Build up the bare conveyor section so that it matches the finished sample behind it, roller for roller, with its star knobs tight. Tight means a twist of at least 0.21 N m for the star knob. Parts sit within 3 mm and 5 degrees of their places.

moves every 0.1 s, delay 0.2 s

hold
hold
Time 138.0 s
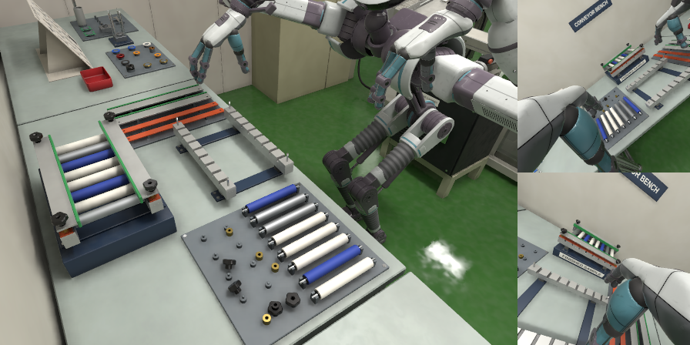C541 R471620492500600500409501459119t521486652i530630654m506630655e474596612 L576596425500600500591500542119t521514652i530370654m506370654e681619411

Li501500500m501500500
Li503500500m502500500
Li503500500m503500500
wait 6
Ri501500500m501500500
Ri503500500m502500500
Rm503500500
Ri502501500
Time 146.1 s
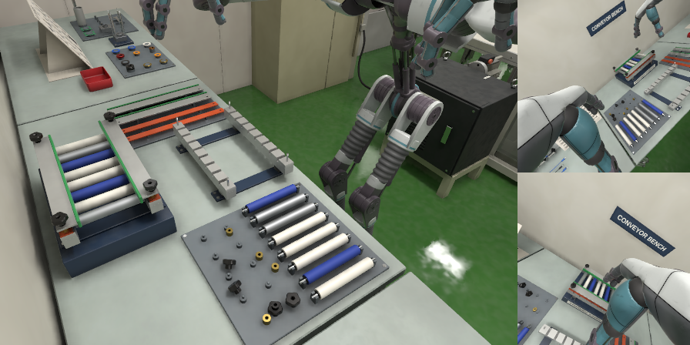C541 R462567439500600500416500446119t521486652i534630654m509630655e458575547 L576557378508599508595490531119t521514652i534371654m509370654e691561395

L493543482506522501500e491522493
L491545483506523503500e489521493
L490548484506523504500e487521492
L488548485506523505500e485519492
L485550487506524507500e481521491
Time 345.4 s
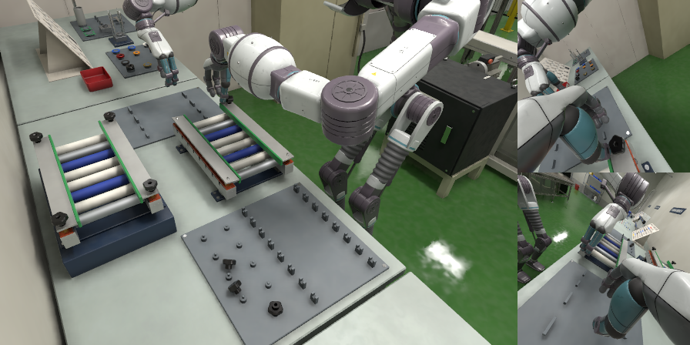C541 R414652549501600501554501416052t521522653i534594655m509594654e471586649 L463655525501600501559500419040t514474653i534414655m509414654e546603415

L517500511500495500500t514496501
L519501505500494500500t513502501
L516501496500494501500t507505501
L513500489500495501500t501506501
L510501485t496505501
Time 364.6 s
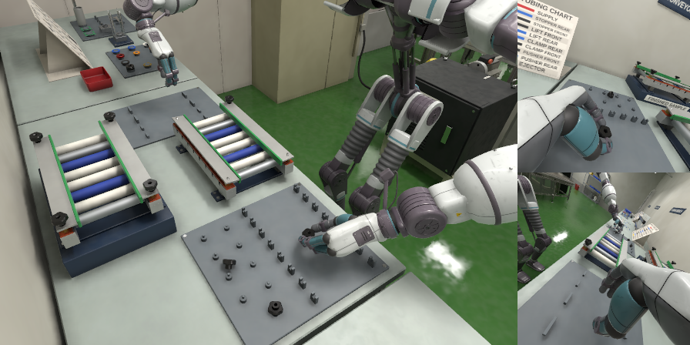C541 R414652549501600501554500416052t521522653i534594655m509594654e471586649 L532673386443564552567500574014t522466653i523418654m509444578e680587388

hold
hold
Re499500500 L499501500501500500500e496496498
L498501501
L498500500501500500500
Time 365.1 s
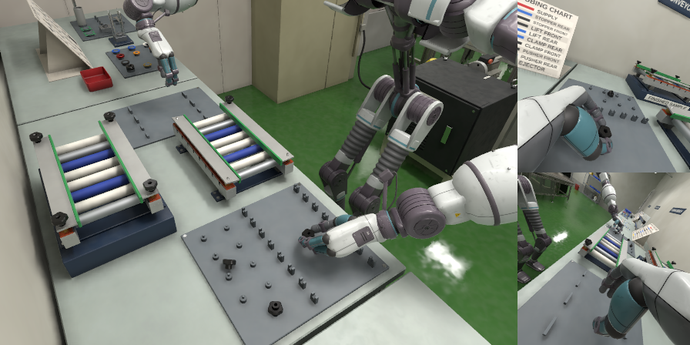C541 R414652549501600501554500416052t521522653i534594655m509594654e471586649 L532674386443564552567499574014t522466653i523418654m509444578e680588388

Re500501501 Le493491496
L501499498501500500500
L502500498
Re500500501 L501500497502500500500e487480492
L500501498503501500500e484478491
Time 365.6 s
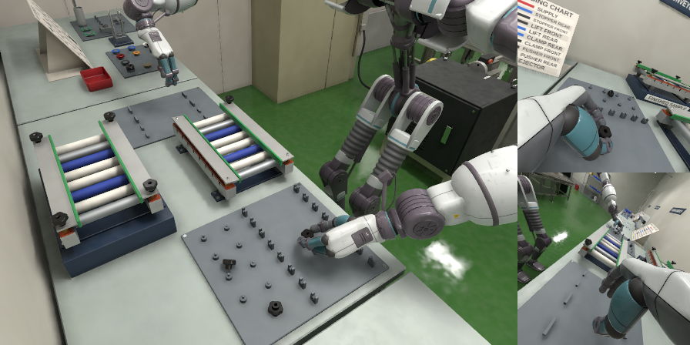C541 R414652549501600501554501416052t521522653i534594655m509594654e471586649 L532674386442563553566498575014t522466653i523418654m509444578e678587388

Re499498500 L500501497504501500500e484477491
L501500496504501500500e484478492
L501497495e488480494
L503503497
L502503498
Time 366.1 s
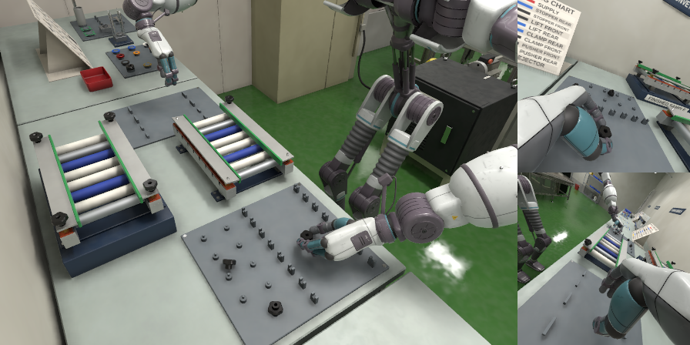C541 R414652549501600501554500416052t521522653i534594655m509594654e471586649 L531675386442560555567496575014t522466653i523418654m509444578e675583386

L501504499t502487497i502512497
Lt501495499i501505499
Lt500501500i500499500
hold
hold
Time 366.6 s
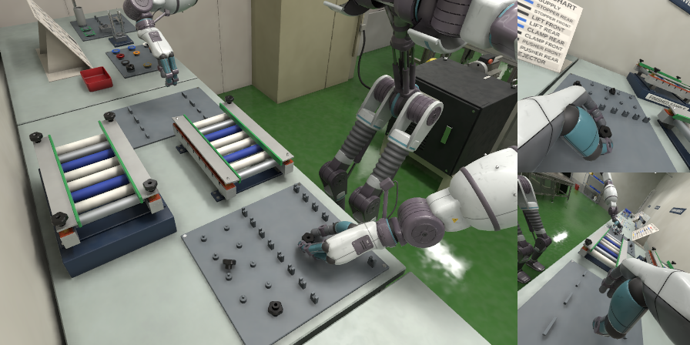C541 R414652549501600501554500416052t521522653i534594655m509594654e471586649 L532677385442559556567495574015t522467653i523418654m509444578e672580385

Lt500501500i500499500
Lt500502500i500498500
Lt500504500i499496500
Lm500500501
Lm500501507
Lm500502509
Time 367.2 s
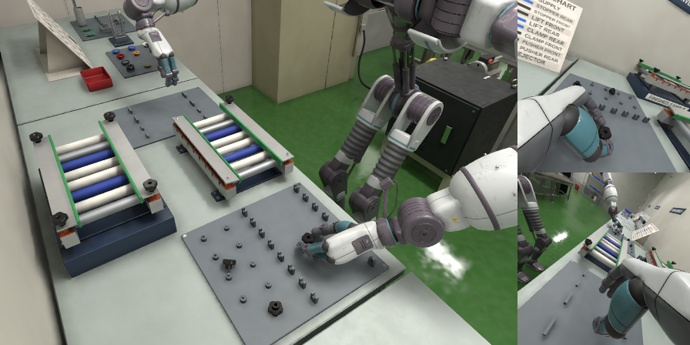C541 R414652549501600501554500416052t521522653i534594655m509594654e471586649 L532677385443560556567495574021t522470653i522413655m509444578e672580385

Lt500501500m500502509
Lm500500507
Lm500498504
Lm500499503
hold
